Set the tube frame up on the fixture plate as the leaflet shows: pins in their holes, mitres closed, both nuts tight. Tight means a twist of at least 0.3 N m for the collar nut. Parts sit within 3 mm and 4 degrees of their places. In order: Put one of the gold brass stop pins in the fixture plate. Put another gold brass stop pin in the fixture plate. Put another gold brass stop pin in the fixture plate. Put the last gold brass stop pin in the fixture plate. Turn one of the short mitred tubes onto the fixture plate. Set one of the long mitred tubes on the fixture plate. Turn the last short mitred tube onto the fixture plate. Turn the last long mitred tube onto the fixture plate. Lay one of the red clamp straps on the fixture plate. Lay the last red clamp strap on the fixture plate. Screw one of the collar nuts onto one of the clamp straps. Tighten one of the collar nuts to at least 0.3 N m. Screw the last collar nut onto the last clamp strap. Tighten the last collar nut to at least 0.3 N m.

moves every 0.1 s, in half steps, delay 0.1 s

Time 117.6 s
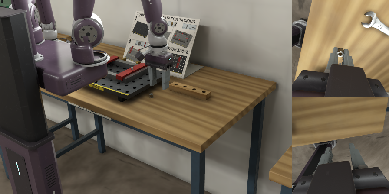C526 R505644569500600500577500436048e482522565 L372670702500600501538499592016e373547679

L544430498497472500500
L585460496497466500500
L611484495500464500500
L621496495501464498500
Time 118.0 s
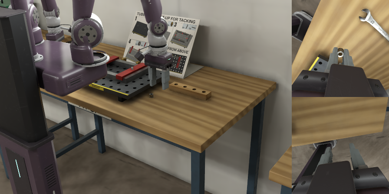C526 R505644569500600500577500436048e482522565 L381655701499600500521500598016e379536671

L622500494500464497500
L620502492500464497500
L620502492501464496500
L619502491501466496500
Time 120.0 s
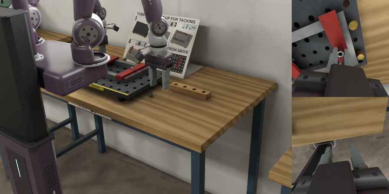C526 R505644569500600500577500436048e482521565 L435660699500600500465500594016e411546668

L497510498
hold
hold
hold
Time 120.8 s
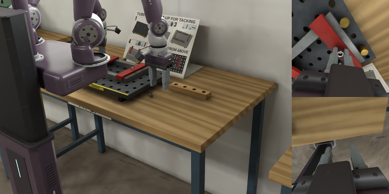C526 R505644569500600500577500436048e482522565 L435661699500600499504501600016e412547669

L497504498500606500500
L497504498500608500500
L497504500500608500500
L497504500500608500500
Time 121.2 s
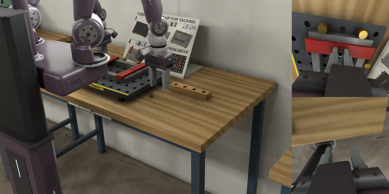C526 R505644569500600500577500436048e482522565 L435661699500600499573500568016e412547668

L497504500500606500500
L497504500500606500500
L499504502500608500500
L499504502500608500500
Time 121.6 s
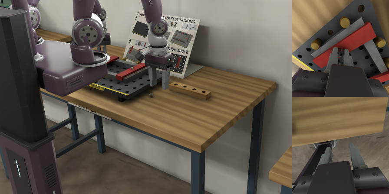C526 R505644569500600500577500436048e482522565 L435661699500600499600500497016e412547668

L500504500500608500500
L500504500500608500500
L502504501500606500500
L502504501500606500500
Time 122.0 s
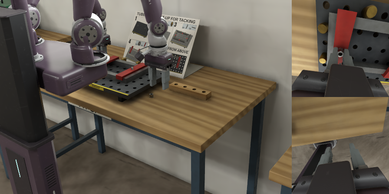C526 R505644569500600500577500436048e482522565 L435662699500600499569499427016e412547668

L502504501501608498500
L503504500501608498500
L503504500500608500500
L501504498500608500500
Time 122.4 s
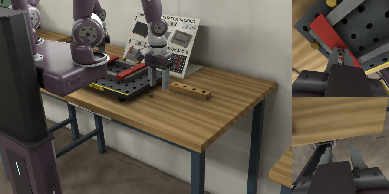C526 R505644569500600500577500436048e482522565 L435662699500600499498499400016e412547669

L502504497501608498500
L502504497501608498500
L502504497500608500500
L502504497500608500500
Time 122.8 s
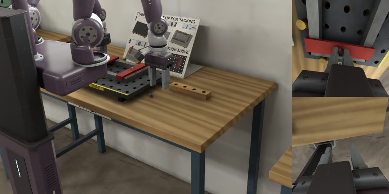C526 R505644569500600500577500436048e482522565 L435662699500600500428500431016e412547668

L501504496498606499500
L501504496498606499500
L501504496500608500500
L501504496500602500512
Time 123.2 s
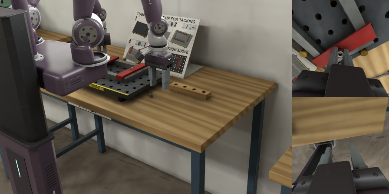C526 R505644569500600500577500436048e482522565 L435662699500600500400500501016e412547669

L499504494498564499500
L500502497498524499500
L498498499
L498498499500492500500
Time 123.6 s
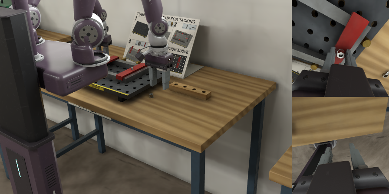C526 R505644569500600500577500436048e482522565 L436662699500600499408500539028e412548669

L498498499500456500500
L500498500500416500500
L497498500500394500500
L497498500500390500500
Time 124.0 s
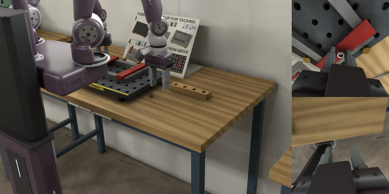C526 R505644569500600500577500436048e482521565 L436662699500600499400500499028e412548669

L498498499502390501500
L498498499502390501500
L498498499500390500500
L498500499500390500500
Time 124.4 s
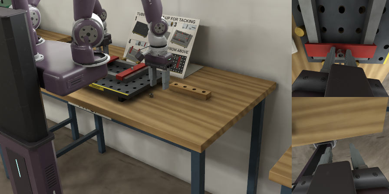C526 R505644569500600500577500436048e482521565 L435662699500600500432500427028e412548669

L498500499500392500500
L498498499500392500500
L498498499500390500500
L498498499500390500500
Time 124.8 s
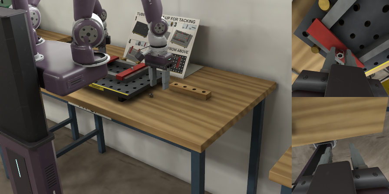C526 R505644569500600500577500436048e482521565 L435662699500600500505500400028e412548669

L498500499500390500500
L498498499500390500500
L498498499500390500500
L498498499500392500500
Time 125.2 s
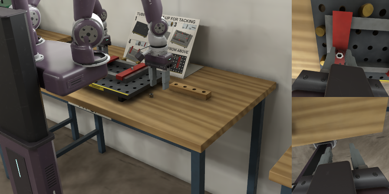C526 R505644569500600500577500436048e482521565 L436662699500600499576500435028e412548669

L497500498500392500500
L497500498500390500500
L498498499500390500500
L497498500501390498500
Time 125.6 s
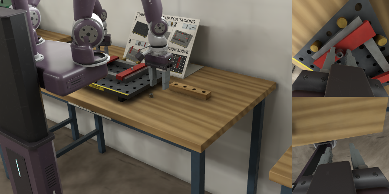C526 R505644569500600500577500436048e482521565 L435662699499600499600501510028e412548669

L497498500501390498500
L498498499500390500500
L498498499500392500500
L498500499500392500500
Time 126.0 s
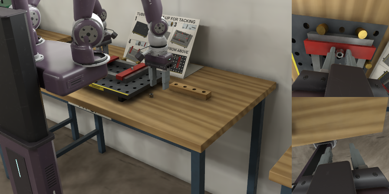C526 R505644569500600500577500436048e482521565 L435662699500600499562501579028e412548669

L498500499500390500500
L498498499500398500500
L498498499500436500500
L498498499500476500500
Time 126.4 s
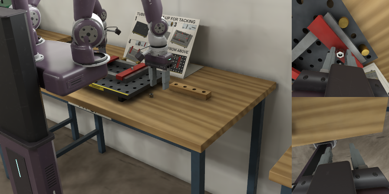C526 R505644569500600500577500436048e482521565 L435662699500600499492501600028e412548669

hold
L498498499500500500472
hold
hold
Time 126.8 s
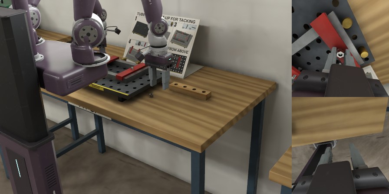C526 R505644569500600500577500436048e482521565 L435662699500600499487501599016e412548669

hold
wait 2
L498498499501544498500
L498500499501590498500
L498500499500608500500
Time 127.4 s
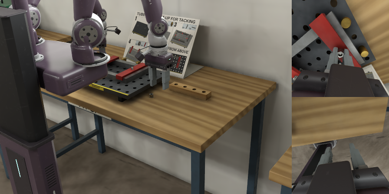C526 R505644569500600500577500436048e482521565 L435662699500600499499501600016e412548669

L498500499500608500500
L497500500500610500500
L499500502500610500500
L499500502500610500500
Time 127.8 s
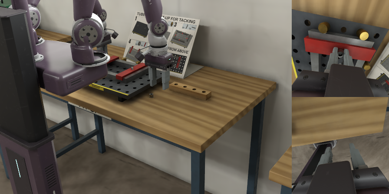C526 R505644569500600500577500436048e482522565 L435662699500600499571501570016e412548669

L499500502500610500500
L499500502500610500500
L500500503500608500500
L500500503500610500500
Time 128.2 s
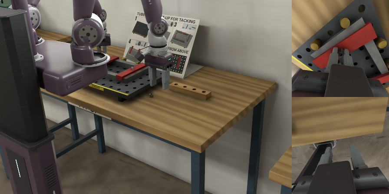C526 R505644569500600500577500436048e482522565 L435662699500600499600500497016e412548669

L502500501500610500500
L502500501500610500500
L502500501500610500500
L502500501500610500500
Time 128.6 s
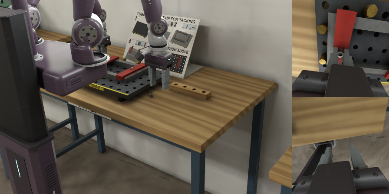C526 R505644569500600500577500436048e482522565 L435662699500600499567500426016e412548669

L504500501500610500500
L503500500500610500500
L503500500500608497500
L503500500500608497500
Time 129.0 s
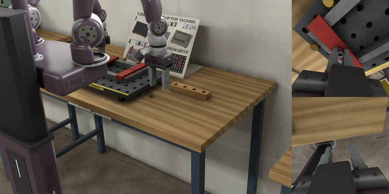C526 R505644569500600500577500436048e482522565 L435662699499600499493499400016e412548669

L504500498500610500500
L504500498501610498500
L504500498500610497500
L502500497500610497500
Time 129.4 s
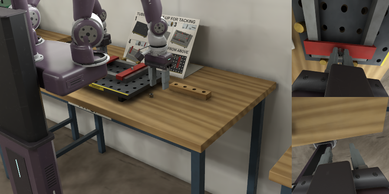C526 R505644569500600500577500436048e482522565 L435662699500600499423499436016e412548669

L502500497498610499500
L502500497498610499500
L502498497500602497512
L501498496500564497500
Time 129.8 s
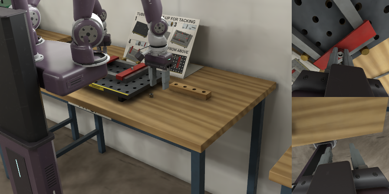C526 R505644569500600500577500436048e482522565 L435663699500600499401500511016e412548669

L500500497500524500500
hold
L498498499500492500500
L497498498498454499500
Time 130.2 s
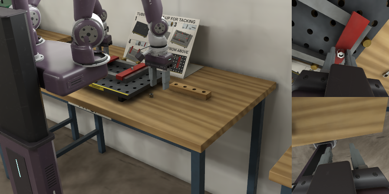C526 R505644569500600500577500436048e482521565 L436663699500600500408500539028e412548669

L498498499500414500500
L498498499500394500500
L498498499500390500500
L498498499500390500500
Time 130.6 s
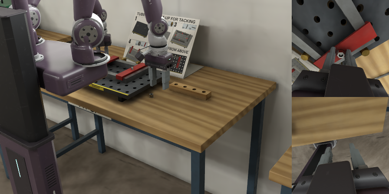C526 R505644569500600500577500436048e482521565 L436663699500600499401500488028e412548669

L497500500500392500500
L498500499500392500500
L498498499500390500500
L498498499500390500500
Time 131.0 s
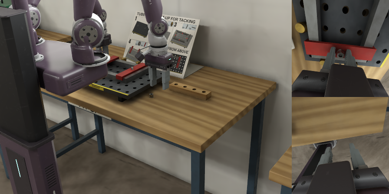C526 R505644569500600500577500436048e482521565 L435663699500600499439500420028e412548669

L498498499500390500500
L498498499500390500500
L498498499500390500500
L498498499500392500500
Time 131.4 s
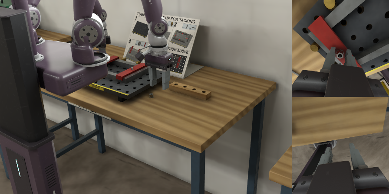C526 R505644569500600500577500436048e482521565 L435663699500600500516500401028e412548669

L498500499500392500500
L497500500500390500500
L497498500500390500500
L498498499500390500500
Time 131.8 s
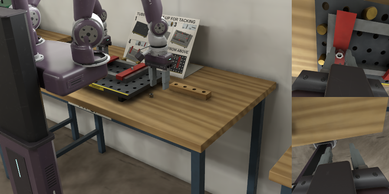C526 R505644569500600500577500436048e482521565 L435663699500600500582500443028e412548669

L498498499500390500500
L497498498500390500500
L497498498500392500500
L498498499500392500500
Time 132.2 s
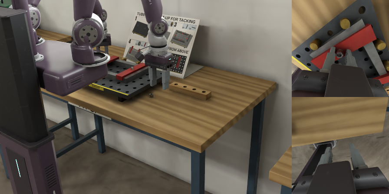C526 R505644569500600500577500436048e482521565 L435663699499600499598501520028e412548669

L498500499500390500500
L498500499501390498500
L498498499501390498500
L498498499500390500500
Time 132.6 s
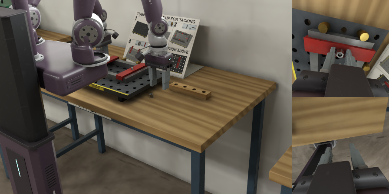C526 R505644569500600500577500436048e482522565 L435663699500600499554501584028e412548669

L498498499500398500500
L498498499500436500500
L498498499500476500500
hold
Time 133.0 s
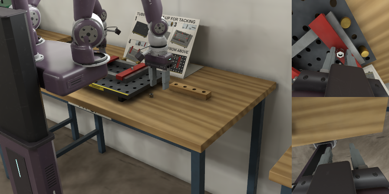C526 R505644569500600500577500436048e482521565 L435663699500600499489501599028e412548669

L498498499500500500472
hold
hold
hold
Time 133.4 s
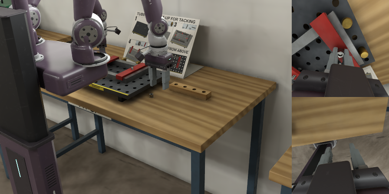C526 R505644569500600500577500436048e482521565 L435663699500600499487501599016e412548669

hold
hold
L498498499500546500500
L498498499500590500500
L498498499501608498500
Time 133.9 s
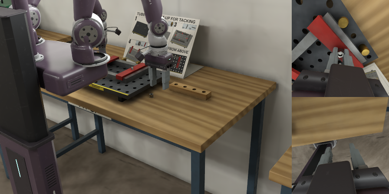C526 R505644569500600500577500436048e482521565 L435663699500600499509501600016e412548669

L498498499500608500500
L497498500500610500500
L499498502498610499500
L499498502498610499500
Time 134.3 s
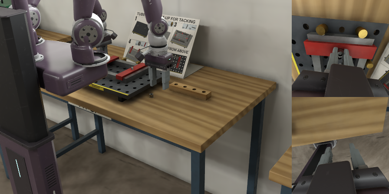C526 R505644569500600500577500436048e482522565 L435663699500600499578501563016e412548669

L499498502500610500500
L499498502500610500500
L500498503500610500500
L500498503500608500500
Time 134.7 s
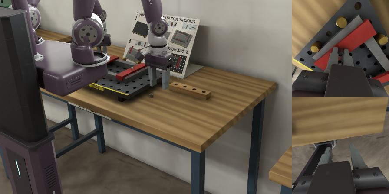C526 R505644569500600500577500436048e482522565 L435663699500600499599500487016e412548669

L502498501500608500500
L502498501500610500500
L502498501500610500500
L503498502500610500500
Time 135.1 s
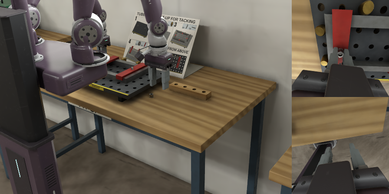C526 R505644569500600500577500436048e482522565 L435663699499600499559500420016e412548669

L504498501500610500500
L504498501500610497500
L503498500500610497500
L503498500501610498500
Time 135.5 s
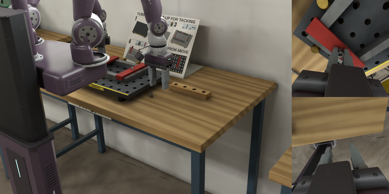C526 R505644569500600500577500436048e482522565 L435663699500600499483499401016e412548669

L504498498501610498500
L504498498501610498500
L504498498498608499500
L502498497498608499500
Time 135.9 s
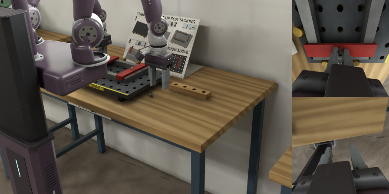C526 R505644569500600500577500436048e482522565 L435663699500600500417499444016e412548669

L502498497500610497500
L502498497500610497500
L501498496498602499512
L501498496500566500500
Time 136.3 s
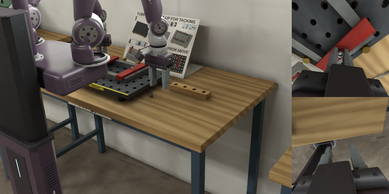C526 R505644569500600500577500436048e482522565 L435663699500600499402500520017e412548669

hold
L498498499
L497498500498492499500
L497498500498454499500
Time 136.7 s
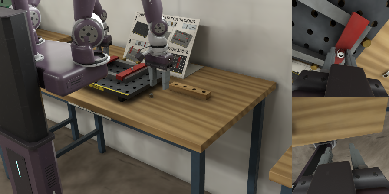C526 R505644569500600500577500436048e482521565 L435663699500600499408500538028e413548669

L498498499500414500500
L498498499500394500500
L498498499500392500500
L498500499500390500500
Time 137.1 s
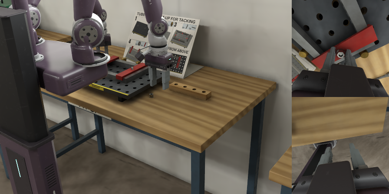C526 R505644569500600500577500436048e482522565 L435663699500600499402500478028e412548669

L498500499502390501500
L498498499502390501500
L498498499500390500500
L498498499500392500500
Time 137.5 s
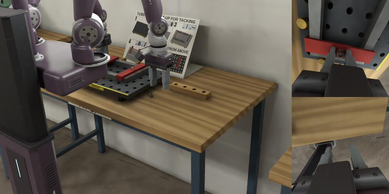C526 R505644569500600500577500436048e482522565 L435663699500600500448500414028e412548669

L498498499500392500500
L498498499500390500500
L498498499500390500500
L498500499500390500500
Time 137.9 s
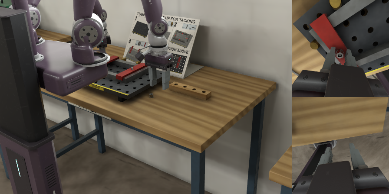C526 R505644569500600500577500436048e482522565 L435663699500600499526500403028e412548669

L498500499500390500500
L496498499500390500500
L497498500500390500500
L498498499500390500500
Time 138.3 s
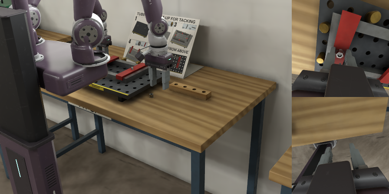C526 R505644569500600500577500436048e482522565 L435663699500600499588500452028e412548669

L498498499500392500500
L498498499500392500500
L498498499501390498500
L498498499501390498500
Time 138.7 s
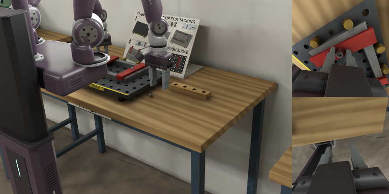C526 R505644569500600500577500436048e482521565 L435663699500600499596501529028e413548669

L498498499500390500500
L498500499500390500500
L498500499500390500500
L498498499500392500500
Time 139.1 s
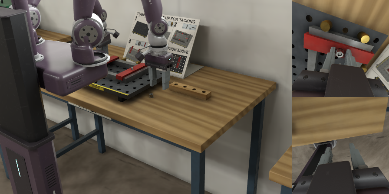C526 R505644569500600500577500436048e482521565 L435663699500600499545501589028e412548669

L498498499500398500500
L498498499500436500500
L498498499500476500500
hold
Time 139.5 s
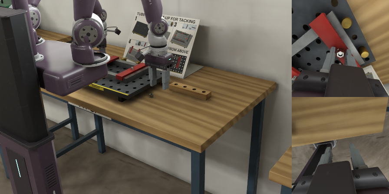C526 R505644569500600500577500436048e482522565 L436663699500600499488501599028e412548669

L498498499500500500472
hold
hold
hold
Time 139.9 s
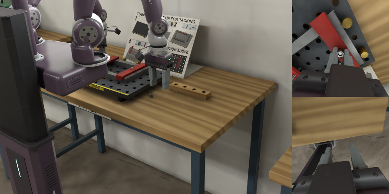C526 R505644569500600500577500436048e482522565 L436663699500600499487501599016e412548669

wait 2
L497498498501546498500
L497498498501590498500
L496498499500608500500
L497498500500608500500
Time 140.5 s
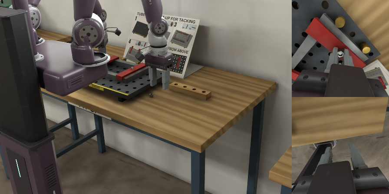C526 R505644569500600500577500436048e482521565 L436663699500600499519501598016e412548669

L497498500500610500500
L497498500500610500500
L499498502500610500500
L499498502500610500500
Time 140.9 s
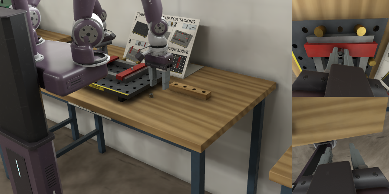C526 R505644569500600500577500436048e482521565 L435663698500600499584500554016e412548669

L500498503500610500500
L500498503500608500500
L500498503501608498500
L502498504501610498500
